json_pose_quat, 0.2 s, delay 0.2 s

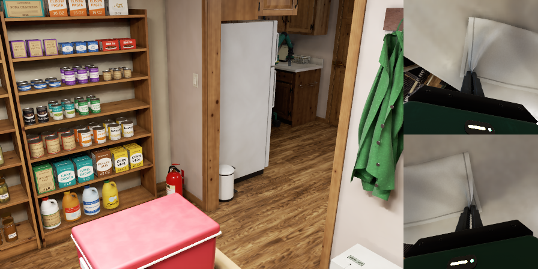R 525 -103 29, 1 0 -100, 41 -91 1, 8. L 428 117 29, 0 0 -100, 41 -91 0, 2. Base. Camera -3792 -3944 944, 53 77 -34, 82 -57 -1
{"right": {"position": [0.525, -0.103, 0.029], "rotation": [0.002, 0.978, 0.208, 0.004], "gripper": 0.008}, "left": {"position": [0.428, 0.117, 0.029], "rotation": [0.000, -0.978, -0.209, -0.002], "gripper": 0.002}, "base": [0.000, 0.000, 0.000]}

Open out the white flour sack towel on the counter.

{"right": {"position": [0.531, -0.101, 0.050], "rotation": [0.000, 0.978, 0.208, 0.002], "gripper": 0.006}, "left": {"position": [0.434, 0.119, 0.050], "rotation": [0.001, -0.978, -0.209, -0.002], "gripper": 0.003}}
